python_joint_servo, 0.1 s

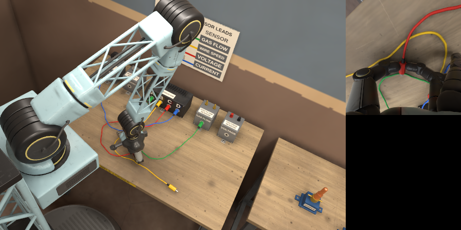R joints 11 60 7 140 6 -28 -83, 437 -12 6, 14 4 -99, 34 94 8, 9, tips 0 -19 157, 30 119 161, 0 14 159, -30 120 161. Torso joints 717. Base. Camera -102 -538 1227, 53 35 -77, 67 -73 13
arm.servo_j([0.198, 1.055, 0.119, 2.437, 0.100, -0.482, -1.454])
arm.gripper.move(0.009)
arm.move_thumb(0.000, -0.019, 0.157)
arm.move_index(0.030, 0.119, 0.161)
arm.move_middle(0.000, 0.014, 0.159)
arm.move_ring(-0.030, 0.120, 0.161)
torso.move(0.717)
base.move(0.000, 0.000, 0.000)

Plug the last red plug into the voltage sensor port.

arm.servo_j([0.190, 1.052, 0.122, 2.467, 0.104, -0.510, -1.446])
arm.gripper.move(0.000)
arm.move_thumb(0.000, -0.001, 0.147)
arm.move_index(0.030, 0.111, 0.167)
arm.move_middle(0.000, -0.014, 0.140)
arm.move_ring(-0.030, 0.112, 0.167)
